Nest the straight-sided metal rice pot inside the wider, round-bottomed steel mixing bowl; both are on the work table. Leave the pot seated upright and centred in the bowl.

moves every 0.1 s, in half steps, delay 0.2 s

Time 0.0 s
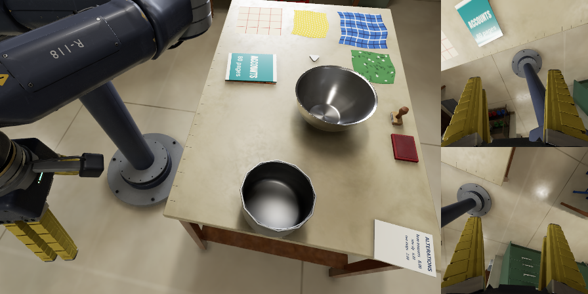C558 R435601285500600500505500400110e480557357 L471598440500600500461500408110e468534527

hold
R505502503
R512502507500496500497
R528506513502494499500
R543510522501490498496
R559516528501486498500
R571518533501484498495
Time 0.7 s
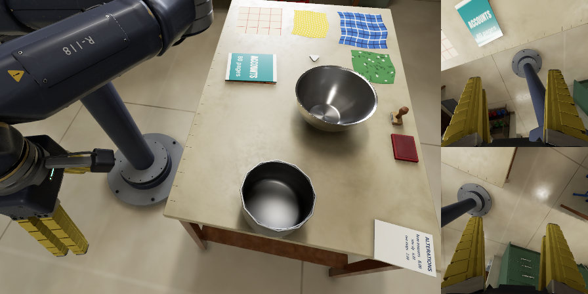C558 R440602288501600501510501400103e481558361 L471598440500600500461500408110e468534527

R582522538501480498500
R588526543503478495494
R593530548503474495500
R595534547503472495493
R595536547505472495500
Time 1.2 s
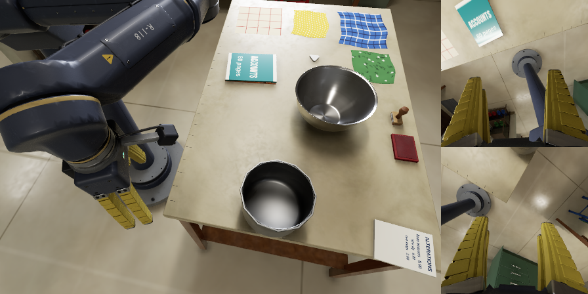C558 R462609298503600503529502404093e483564378 L471598440500600500461500408110e468534527

R595538545504470493493
R590540544504468493500
R585542542504468493493
R578544537504468493500
R571544533502468493493
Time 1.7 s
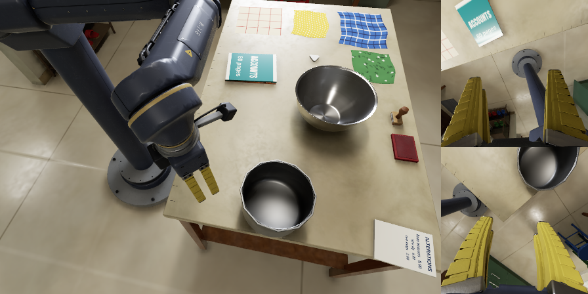C558 R486619311506600508554504416075e483572391 L471598441500600500461500408110e468534527

R564546531502468493500
R556546525504468493493
R544546519504470493500
R535544516502472493494
R526542512503474495500
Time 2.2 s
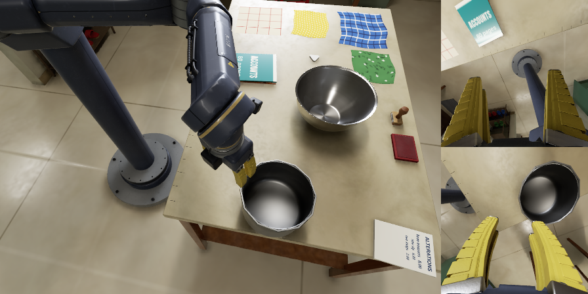C558 R502631318507599513576503436062e482579395 L471598440500600500461500408110e468534527

R521540509503474495496
R516536506503476495500
R510534506501480496496
R507530502501484496500
R504526501501486496500
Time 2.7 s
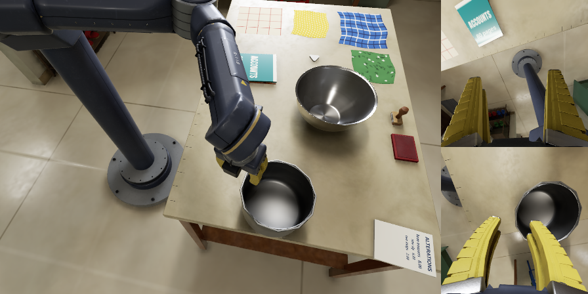C558 R508642321507598517589501455051e481585394 L471598441500600500461500408110e468534527

R502518499501488498500
R500512500
R500506500500496500500
hold
hold
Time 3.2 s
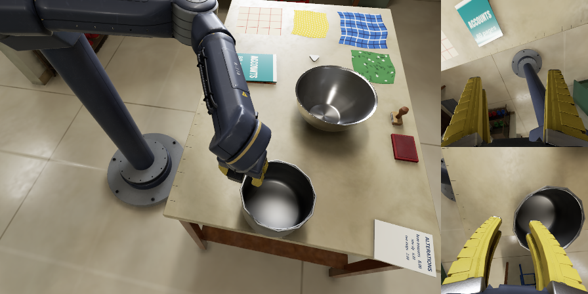C558 R508646321507598519593500463051e481587393 L471598440500600500461500408110e468534527

R500500500500500500497
R500506500
R501514502
R502526501
R502534501500500500491
R504542499
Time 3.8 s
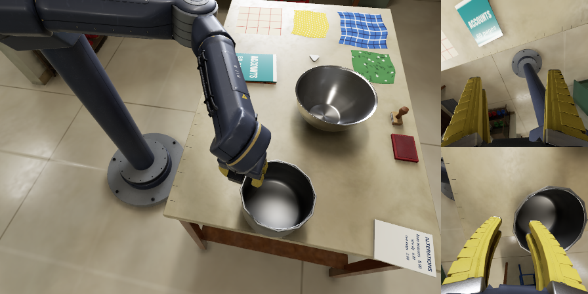C558 R509649321507598519593500463049e481589393 L471598441500600500461500408110e468534527

R504548501499500498495
R504548501
R502548501500500500496
R502544501
R502540501
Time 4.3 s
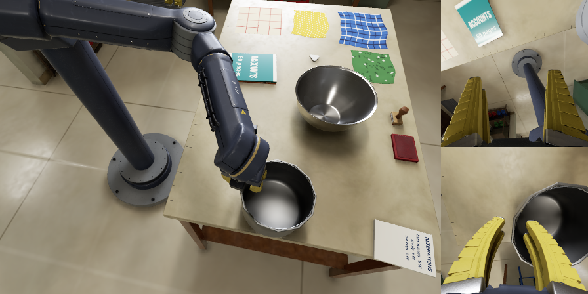C558 R510661321507598519593500463037e478599392 L471598441500600500461500408110e468534527

R502528501499502498500
R502518499
hold
hold
R500500500
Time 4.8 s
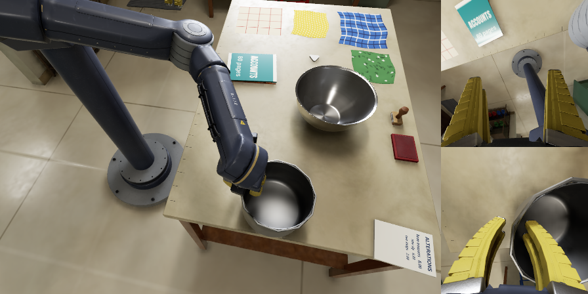C558 R510668321508598519593500463037e476605391 L471598440500600500461500408110e468534527

R500500500500500500463
hold
R500500500
hold
hold
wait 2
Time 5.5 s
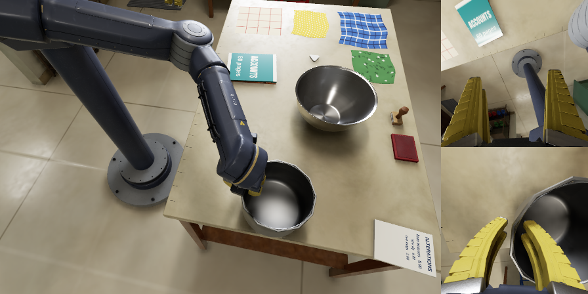C558 R510668321508598519593500462017e476605391 L471598440500600500461500408110e468534527

hold
hold
hold
hold
hold
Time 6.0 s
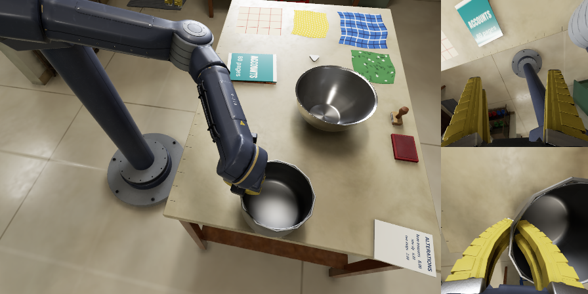C558 R510668321508598519593500463001e476605391 L471598441500600500461500408110e468534527

R500496500
R500492500
R500484500
R500476500
R500472500
R501468502
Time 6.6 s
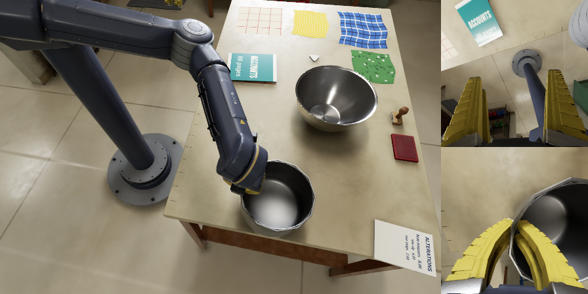C558 R510666321508598519593500462001e477603392 L471598440500600500461500408110e468534527

R501464502
R502462499e511462501
R502464499
R500466500
R500468500
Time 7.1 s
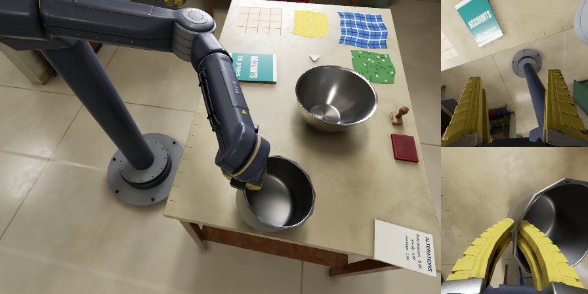C558 R510657321508598519593500462001e479595392 L471598440500600500461500408110e468534527

R500472500
R499480498
R500488500
R500494500
R500496500
